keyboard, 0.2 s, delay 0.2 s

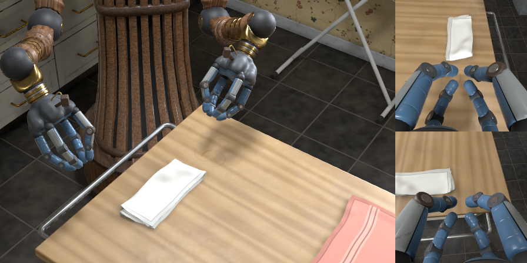R -269 1158 1197, 54 71 -46, -84 50 -21, 30, tips 0 -24 179, 25 0 179, 0 25 179, -24 0 179. L 76 1178 1424, -46 62 -63, -83 -56 6, 24, tips 0 22 179, 22 0 179, 0 -22 179, -22 0 179. Camera 2167, 2 66 75, 100 -2 0

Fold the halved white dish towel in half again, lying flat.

esc
